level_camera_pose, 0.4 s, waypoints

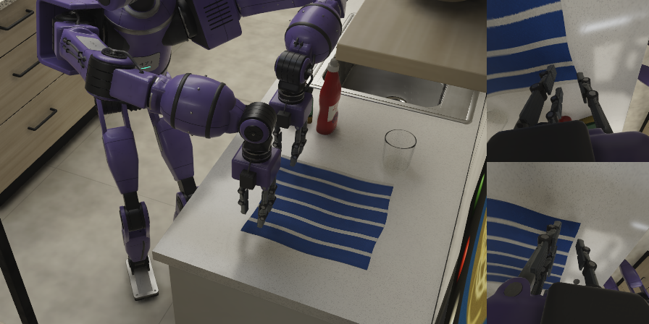R 32 1015 1020, -1 100 0, -93 0 37, 38. L 120 1015 1235, 0 100 0, -93 0 38, 38. Camera 1068, 0 65 76, 100 0 0
R508754505499600500407500537038 L530754559500600500407500538038

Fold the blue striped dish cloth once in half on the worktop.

R508764505500600500407500537038 L530764559500600500407500537038
